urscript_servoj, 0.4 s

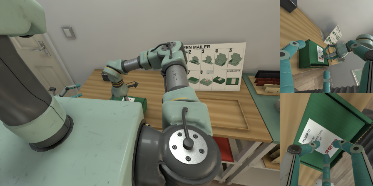R joints 91 -1 -109 89 -116 85 71, 452 80 905, 4 -1 -100, -99 11 -4, 36, tips 0 -26 147, 23 13 147, -23 13 147. L joints -23 40 24 124 -87 53 -69, 398 289 1002, 70 -70 -14, 13 -7 99, 111, tips 0 63 146, 55 -32 146, -56 -32 147. Torso joints 412. Base. Camera -69 -185 1506, 70 21 -69, 19 -98 -11
servoj([1.5835, -0.0120, -1.8964, 1.5471, -2.0239, 1.4827, 1.2443]) # right
rq_move(190) # right
set_thumb([0.000, -0.026, 0.147]) # right
set_index([0.023, 0.013, 0.147]) # right
set_middle([-0.023, 0.013, 0.147]) # right
servoj([-0.4067, 0.6944, 0.4153, 2.1685, -1.5264, 0.9302, -1.1965]) # left
rq_move(56) # left
set_thumb([0.000, 0.063, 0.146]) # left
set_index([0.055, -0.032, 0.146]) # left
set_middle([-0.056, -0.032, 0.147]) # left
set_torso([0.412])
set_base([0.000, 0.000, 0.0000])

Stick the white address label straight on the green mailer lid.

servoj([1.5382, -0.0243, -1.9186, 1.5416, -2.0577, 1.4564, 1.2761]) # right
rq_move(189) # right
set_index([0.022, 0.013, 0.147]) # right
set_middle([-0.023, 0.013, 0.146]) # right
servoj([-0.4048, 0.6945, 0.4130, 2.1669, -1.5275, 0.9298, -1.1957]) # left
rq_move(55) # left
set_middle([-0.056, -0.032, 0.146]) # left
set_base([0.000, 0.000, 0.0003])
